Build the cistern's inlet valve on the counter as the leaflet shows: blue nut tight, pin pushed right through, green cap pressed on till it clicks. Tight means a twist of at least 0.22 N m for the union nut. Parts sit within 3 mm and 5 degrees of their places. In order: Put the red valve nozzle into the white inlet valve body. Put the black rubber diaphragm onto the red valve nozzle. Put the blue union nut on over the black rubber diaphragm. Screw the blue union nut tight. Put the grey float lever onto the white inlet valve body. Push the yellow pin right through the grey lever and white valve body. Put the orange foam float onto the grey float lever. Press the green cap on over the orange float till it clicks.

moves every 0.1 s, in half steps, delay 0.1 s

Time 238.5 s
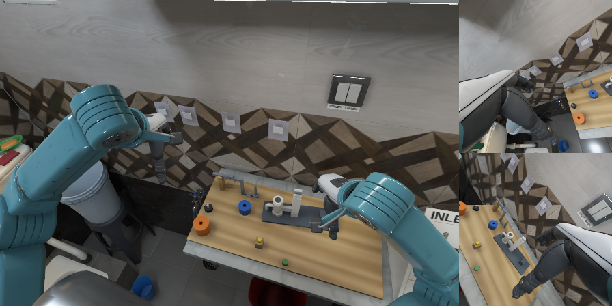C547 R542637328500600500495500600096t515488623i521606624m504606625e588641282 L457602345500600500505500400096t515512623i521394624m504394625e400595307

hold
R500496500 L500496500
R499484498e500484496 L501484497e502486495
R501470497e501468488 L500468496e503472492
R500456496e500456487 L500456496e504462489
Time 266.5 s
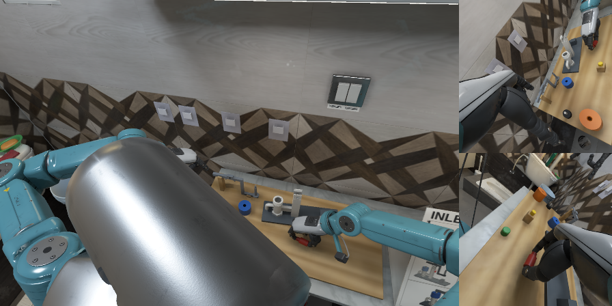C547 R539702340499600500413499549021t515521624i515570625m507544563e601617283 L457656372500600500419500441072t515512623i515395624m506456579e367611339

Lm500500497
R500504500
R500508500
R500510500
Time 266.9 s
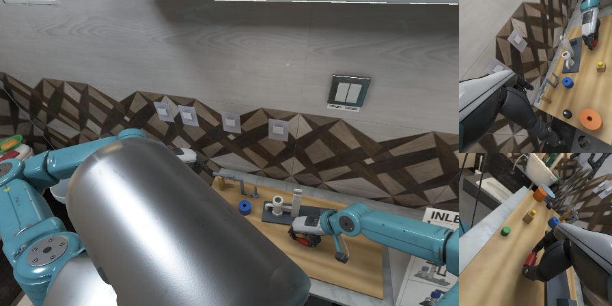C547 R539702340499600500413499549021t515521624i515570625m507544563e601618283 L457656372500600500419500441072t515512623i515395624m506457574e367611339

R500512500
R500510500
R500508500
R500508500
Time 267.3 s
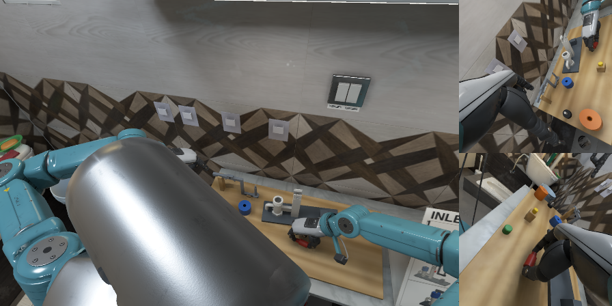C547 R539704340499600500413499549021t515521624i515570625m507544563e600619284 L457656372500600500419500441072t515512623i515395624m506456574e367611339

R500508500
R500500500
hold
hold
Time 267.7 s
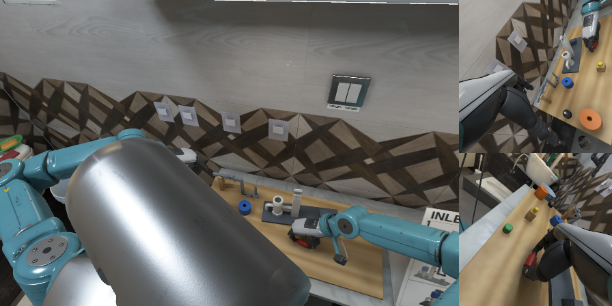C547 R538705340499600500413499549021t515521624i515570625m507544563e600619284 L457656372500600500419500441072t515512623i515395624m506456574e367611339

hold
Rt500512498m500501500
hold
hold
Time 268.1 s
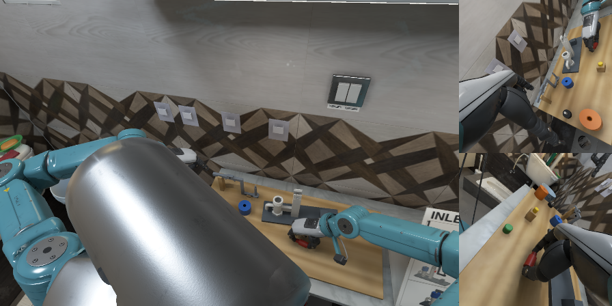C547 R538705340499600500413499549021t515521624i515570625m507544563e600619284 L457656372500600500419500441072t515512623i515395624m506456574e367611339

hold
hold
hold
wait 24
Rt500506499i501494499 L515506495497498497500t500495502i500511502
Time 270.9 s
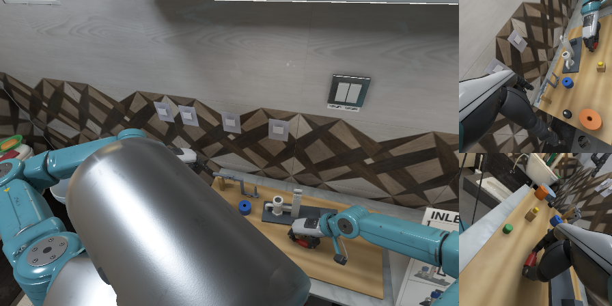C547 R538705340499600500413499549021t515521624i515570625m507545563e600619284 L457656372500600500419500441072t515512623i515395624m506456574e367611339

Rt500499500i500499500 L533516487494496495500t500489502i500517502
R500500500499500502500i500501500 L558526476492492491500t500489501i500516501
Rt500499500i500502500 L575532470489490488500t500488500i500511500
Rt500498500i500502500 L584538468486488485500t500490500i500511500
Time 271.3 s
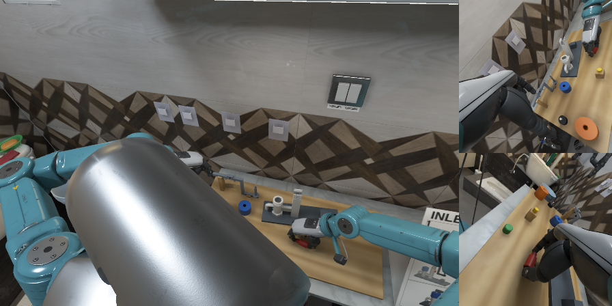C547 R538705340499600500413499549024t515519624i515571626m507545563e600619284 L464659369504600497421501438055t515503625i515410626m506456574e371614343

Rt500497500i500503500 L586540466485488484500t500489500i500512500
R499498502t500492500i500509500m500499504 L587540465486488485500t500489500i500511500
R499494502t500494500i500509500m500498507 L587540465486488485500t500490500i500512500e568550523
R500480500m500498508 L589542466488488484500t500490500i500506500e569552515
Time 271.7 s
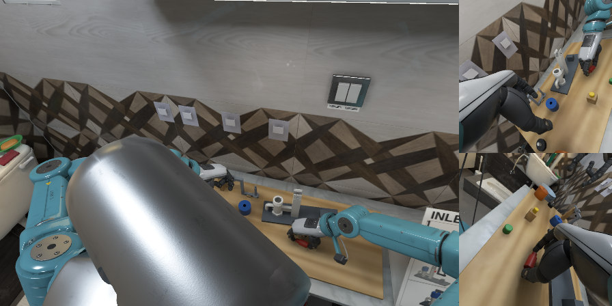C547 R538705340499600500413499549031t514514624i515578626m507544565e600619284 L485669361516598486428502430033t515488625i515425626m506456574e388627352

R503464500500502500500t501499500m500500506 L590542467488486484500t500491500i500506500e569556510
R513442498500514500500m500501504 L589542466486486485500t500490500
R524424494500526500500 L587540468486488485500t500498499i500507499m500500499
R535414491500536500500m500500502 L587540465488488484500t501487497i502516496m500500497
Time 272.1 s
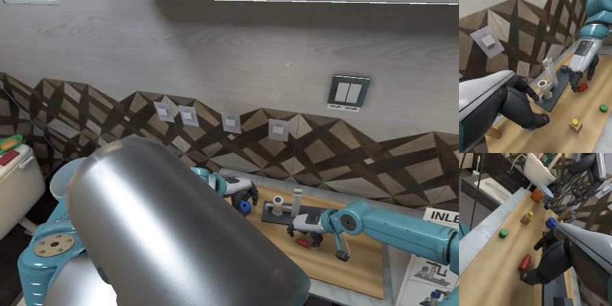C547 R540695340499600500416499555036t515512624i515582626m507544573e604612279 L505678354529593478436502424018t515477625i515432626m506457574e403639353

R542412489498542499500 L587540465486488482500t500497500i499500500m501500500
R543410490498546499500 L587540465488488484500t500491499i500505499m500500499
R545410491500548500500 L586542466486488485500t499503501i499491502m500500502e569552467
R545412491500548500500 L575542470488488487500e560544468
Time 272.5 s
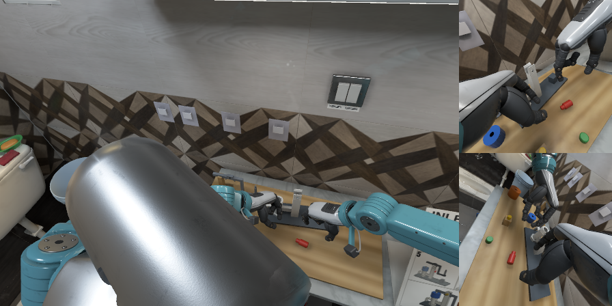C547 R549676338500600500437500578035t515512624i515582626m507543574e609604265 L524686346541587472443501418007t516470624i516439624m506457573e419652347

R543412490500546500500 L559542475491490489500e546538466
R539420489500542500500 L533540487495494493500e525528474
R532434491500536500500 L511532496
R522466496498524499500 L502518501
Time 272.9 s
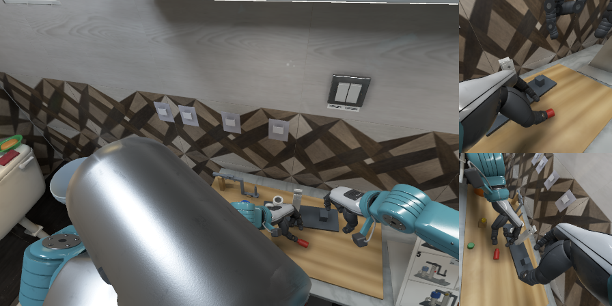C547 R558658336500600501466499594035t515512624i515582626m507543574e610600254 L535694342548582469447499415014t515474624i516433626m506457574e425657342

R511494499498512499500
L500502500
hold
hold
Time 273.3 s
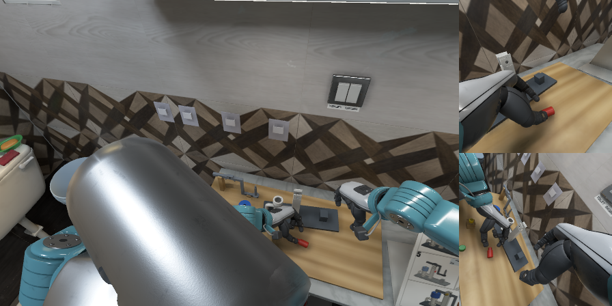C547 R560656335500600501474500597035t515512624i515582626m507543574e610600254 L535696342549582470447500415014t515474624i516433626m506457574e425658342

hold
L499512502t500497500i499503500
L500524503t501493499i501507498m500500499
L500534503t500498500i500502500m500500499
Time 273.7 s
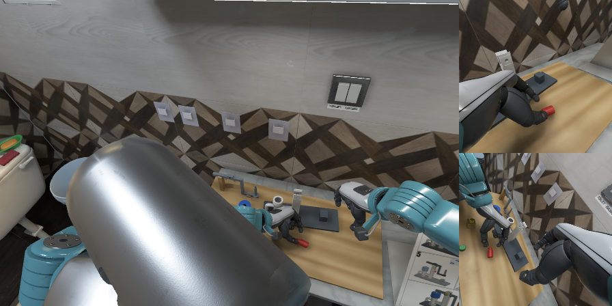C547 R560656335500600500474500597035t515512624i515582626m507543574e610600254 L535698342549582470447500415011t515471624i515435625m506457574e425659341

L500536500t501494499i501507498
L500530500t501487496i502513496m500500497
L500520500t499501500i499498500m500500501
L499512502
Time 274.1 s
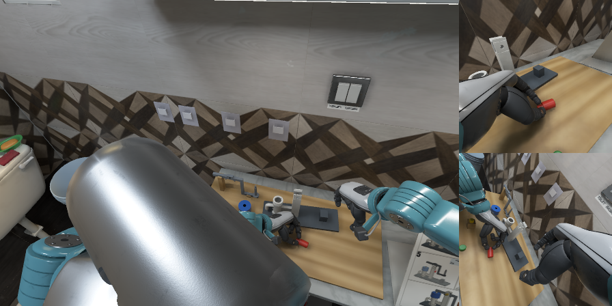C547 R560656335500600500474500597035t515512624i515582626m507543574e610600254 L535704342549582470447500415000t516463622i517444623m506456572e425660339

Lt499509503i498490503
Li499496501
Lt500502500i500499500
Lt500495500i500503500
Lt500493500i500505500
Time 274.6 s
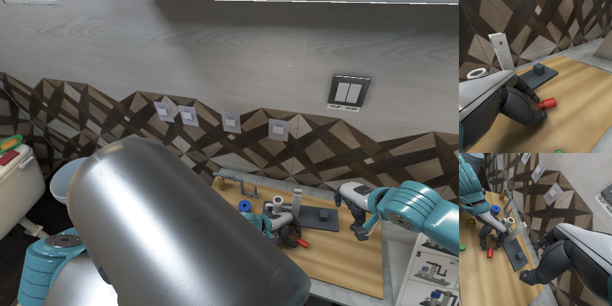C547 R560656335500600500474500597035t515512624i515582626m507543574e610600254 L535705343549582470447500415011t515472624i515435625m506456575e425661338

L500500500500500497500t500495500
Lt500495500i501506500
Lt500495500i501505500
Lt500499500i500501500
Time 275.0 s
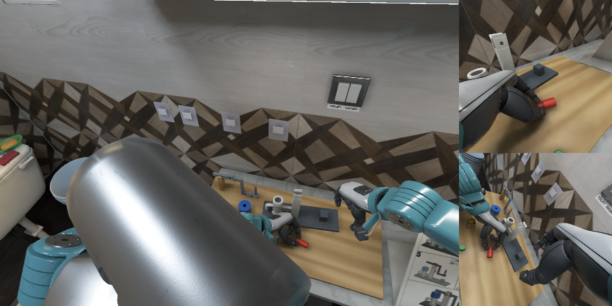C547 R560656335500600500474500597035t515512624i515582626m507543574e610600254 L535705342550581470447500415002t515466625i516440626m506456575e425661338

L499496502t501495498i501505498m500500499
L499480502t501490496i501509496m500500497
L499460502506504502500t502488496i502512496
L496448510522514509500t501488496i502511496m500500497e506462535
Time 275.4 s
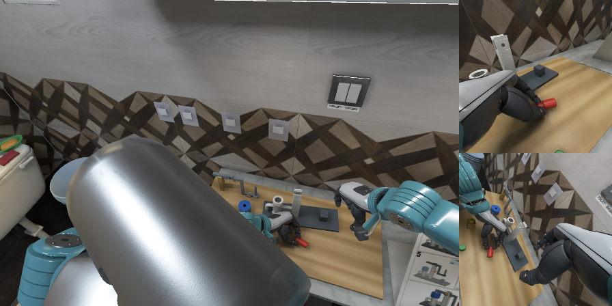C547 R560656335500600500474500597035t515512624i515582626m507543574e610600254 L535702343549582470447501415001t515465624i516442625m506456573e425660340

L496446520539524516500m500500497
L492452525548530521500m500500497
L490460523551532524500m500500497
L490464523552532522500
